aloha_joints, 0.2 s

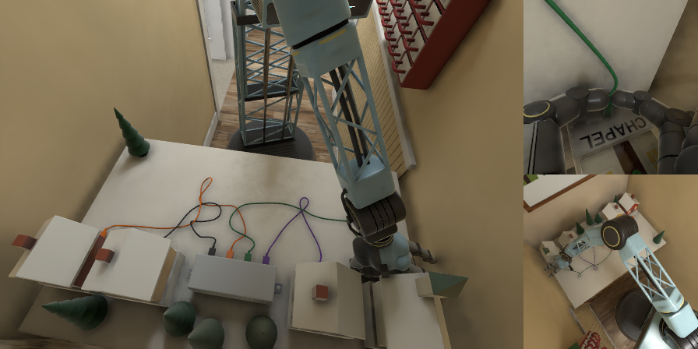R joints 26 71 32 86 -22 13 -67, 879 31 19, 33 33 -88, 28 86 43, 1, tips 0 -14 157, 30 113 166, 0 10 160, -30 115 165. Torso joints 658. Base. Camera 923 -321 676, -52 15 -84, 24 97 2
[0.451, 1.239, 0.552, 1.502, -0.386, 0.228, -1.161, 0.01, 0.000, -0.014, 0.157, 0.030, 0.113, 0.166, 0.000, 0.010, 0.160, -0.030, 0.115, 0.165, 0.658, 0.000, 0.000, 0.000]

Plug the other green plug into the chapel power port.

[0.451, 1.238, 0.551, 1.498, -0.388, 0.226, -1.163, 0.00, 0.000, -0.012, 0.156, 0.030, 0.114, 0.165, 0.000, 0.005, 0.157, -0.030, 0.120, 0.161, 0.658, 0.000, 0.000, 0.000]
